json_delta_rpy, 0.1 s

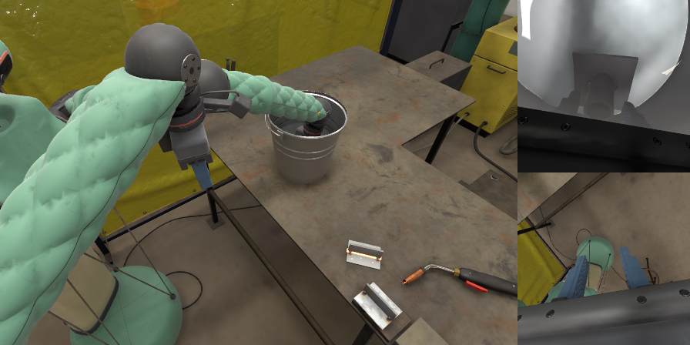R 640 -118 1435, 5 12 -99, 45 -89 -9, 45. L 808 413 980, -14 -20 -97, 88 -47 -3, 50. Camera 810 -478 1824, -14 68 -72, 98 18 -2

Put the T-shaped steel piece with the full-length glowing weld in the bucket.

{}
